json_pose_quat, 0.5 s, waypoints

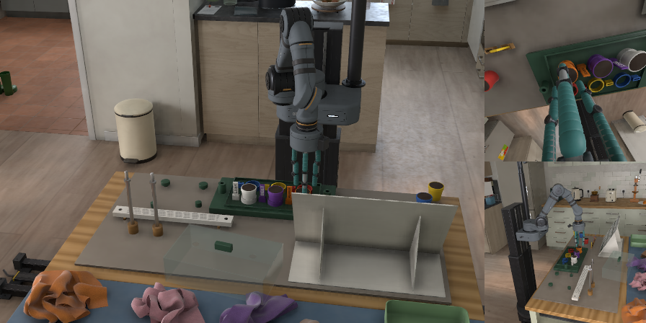R 489 43 112, 0 0 -100, 54 -84 0, 52. Base. Camera 2207 186 1141, -86 -17 -48, -19 98 -2
{"arm": {"position": [0.489, 0.043, 0.112], "rotation": [0.002, -0.960, -0.281, -0.003], "gripper": 0.052}, "base": [0.000, 0.000, 0.000]}

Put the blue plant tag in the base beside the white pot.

{"arm": {"position": [0.510, 0.133, 0.162], "rotation": [0.001, -0.939, -0.343, 0.000], "gripper": 0.023}}
